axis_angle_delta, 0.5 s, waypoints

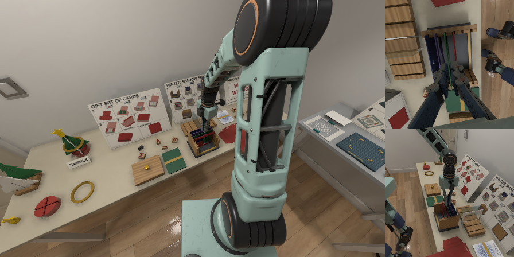R 478 39 169, 1 0 -100, -86 -51 -1, 7. Base. Camera -4 131 737, 65 -3 -76, -5 -100 0

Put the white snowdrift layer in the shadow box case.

position: 7.0 -0.1 -0.5; rotation: -0.01 0.00 1.00 34.2; gripper: 0.8
base: 0.0 0.0 0.0
